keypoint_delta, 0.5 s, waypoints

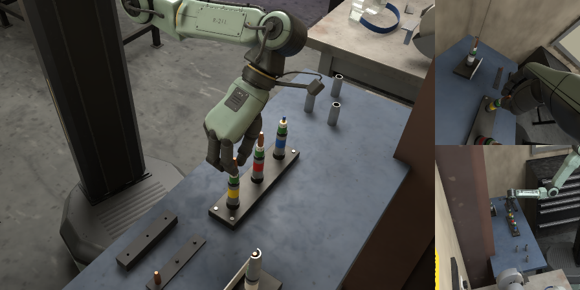R 34 610 571, 1 100 0, -76 0 -65, 7, tips 20 43 148, 30 69 149, 8 69 149, -13 52 67. Base. Camera 767, 0 70 71, 100 0 0

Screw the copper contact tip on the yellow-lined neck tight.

R498501502479501505517501495t500501500i500501500m500500500r500499501 B500500500
